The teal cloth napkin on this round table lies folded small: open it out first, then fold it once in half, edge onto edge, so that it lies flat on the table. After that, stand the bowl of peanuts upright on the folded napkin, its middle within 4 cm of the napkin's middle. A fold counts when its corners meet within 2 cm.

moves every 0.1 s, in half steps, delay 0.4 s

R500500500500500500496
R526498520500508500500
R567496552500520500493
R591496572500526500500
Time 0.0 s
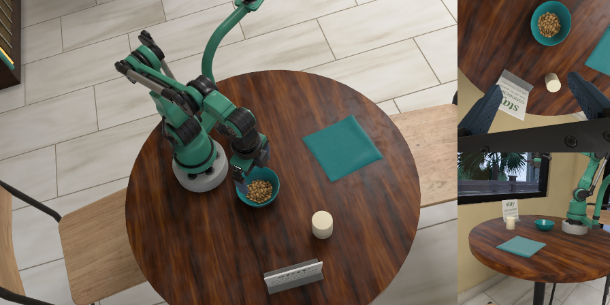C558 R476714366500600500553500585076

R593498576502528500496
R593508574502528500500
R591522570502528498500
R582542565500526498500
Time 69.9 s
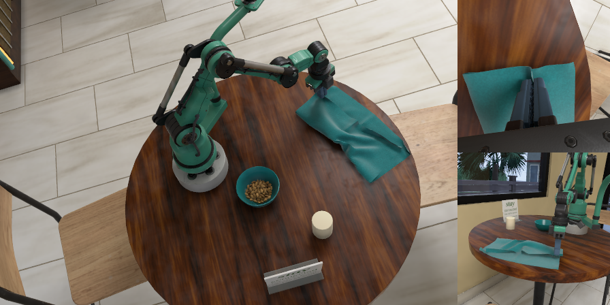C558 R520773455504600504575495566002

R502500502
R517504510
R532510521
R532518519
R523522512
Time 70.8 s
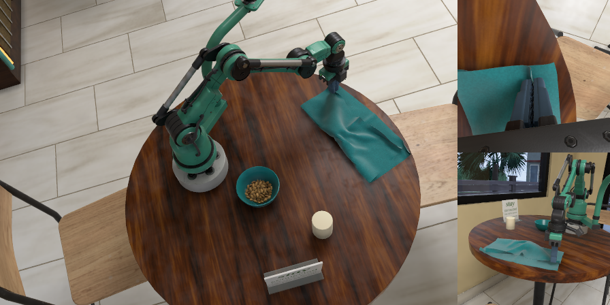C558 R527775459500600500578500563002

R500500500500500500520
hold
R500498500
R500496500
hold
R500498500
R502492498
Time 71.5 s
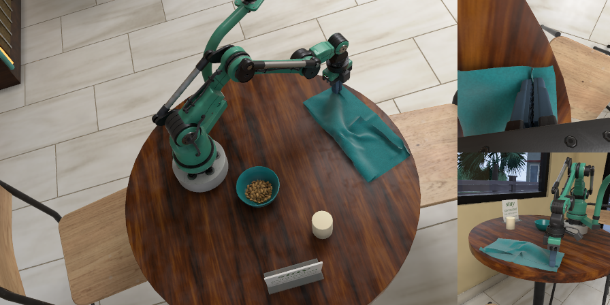C558 R529777460500600500578500563002

R503470492
R505448486
R510440475
R511446471
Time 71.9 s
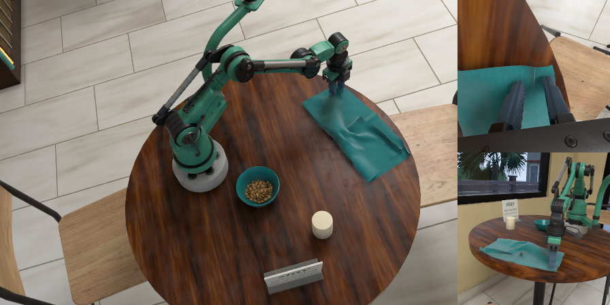C558 R529776460500600500578500563022

R508466479
hold
hold
hold
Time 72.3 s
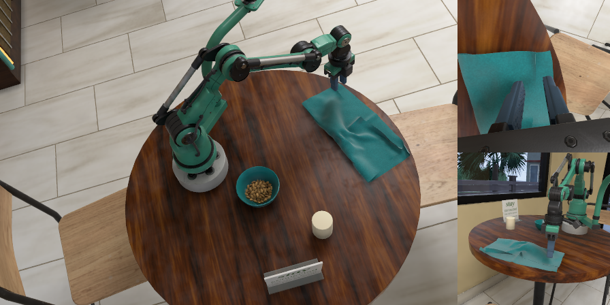C558 R530765456500600500578500563022

R526498457500496500500
R554496415500494500503
R565496400500492500500
R561498404500492500505
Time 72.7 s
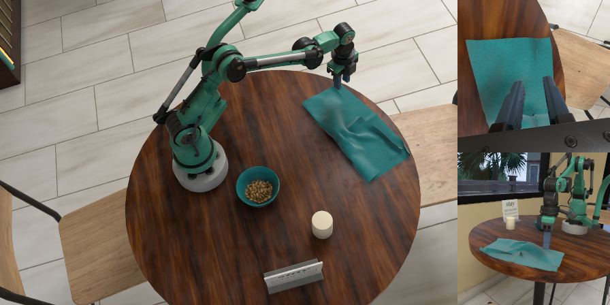C558 R531762454500600500578500563022

R563502400500492496500
R563506400499492492500
R563510400499492490500
R560512408499492490500
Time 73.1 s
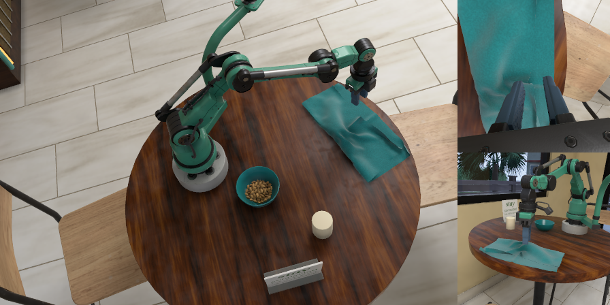C558 R542762436500600500575500566025

R537508442
hold
R502500500500500498500
hold
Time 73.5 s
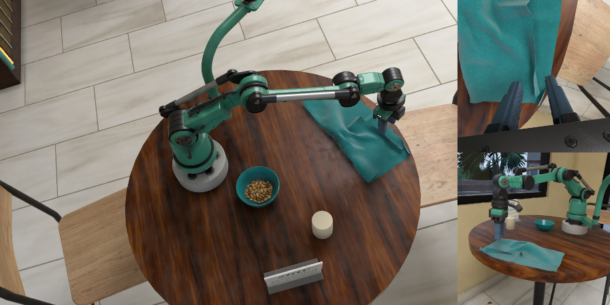C558 R556763414505600500571496571027

hold
R479498508498474502509
R457496514499446506517
R449496515499438506500
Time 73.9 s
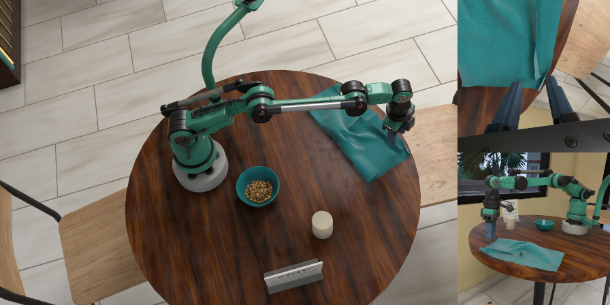C558 R559764410507600500569495572027

R451498517497438506525
R451502517497438506500
R449506517498436504532
R451512517500438502500
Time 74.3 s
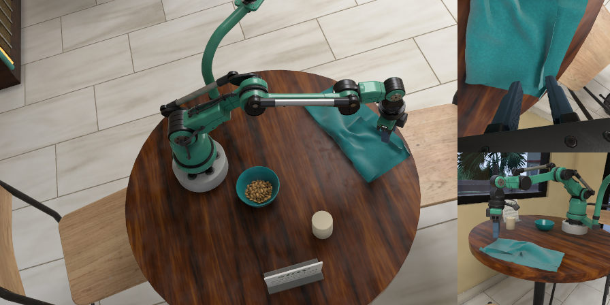C558 R553763412504600501549497587027

R451518517500438502536
R451522517500438502500
R453524514500440500503
R465528511500454500500
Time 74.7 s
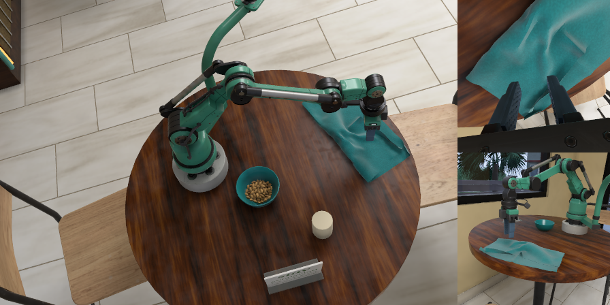C558 R542764415501600500503500600042

R479532508500472500500
R488534503500486500500
R496534500
R500528500
